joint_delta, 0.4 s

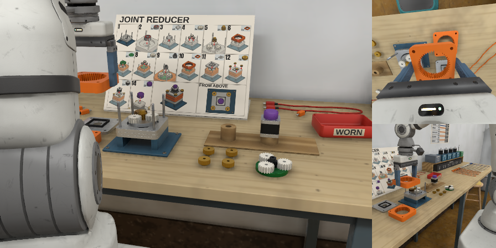R joints -21 9 113 0 58 21, 466 152 155, 0 0 -100, 0 100 0, 97. Torso joints 405. Base. Camera -222 -220 334, 91 21 -35, 22 -97 -1

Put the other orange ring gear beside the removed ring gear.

R435531521504447562495
